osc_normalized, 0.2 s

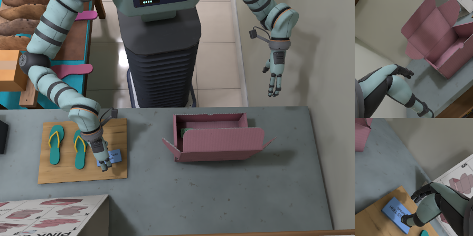R 544 -271 62, 0 0 -100, 100 3 0, 42, tips 12 12 104, 17 66 105, 3 67 105. L 421 300 160, 20 -2 -98, -97 14 -21, 81, tips 13 11 103, 18 -89 104, 4 -90 105. Base. Camera 771 -115 981, -32 10 -94, 20 98 4

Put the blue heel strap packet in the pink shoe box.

[-0.027, -0.002, -0.146, 0.000, 0.001, 0.063, -0.49, 0.000, -0.041, 0.000, 0.000, 0.044, 0.000, 0.000, 0.047, 0.000, 0.000, 0.000, 0.000, 0.000, 0.000, 0.000, -1.00, 0.000, 0.000, 0.000, 0.000, 0.000, 0.000, 0.000, 0.000, 0.000, 0.000, 0.000, 0.000]
